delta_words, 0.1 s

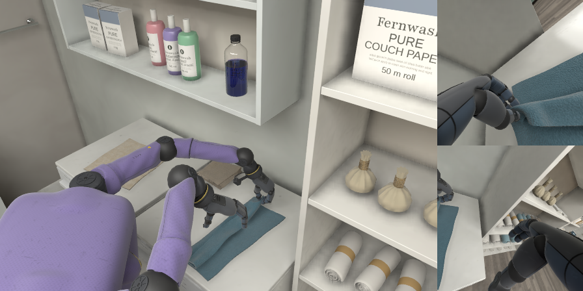R -20 741 701, 0 100 0, 100 0 4, 83, tips 17 -11 104, 26 92 107, 7 92 107. L 121 989 1051, -7 98 17, -91 -13 40, 0, tips 16 -28 106, 26 -44 106, 7 -44 106. Camera 1062, -3 57 82, 100 5 0

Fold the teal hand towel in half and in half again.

R right 0 L right 17 down 17 near 8 tipaway 2 ccw 1 tipleft 1 close 1t505465482i500521486m500512493
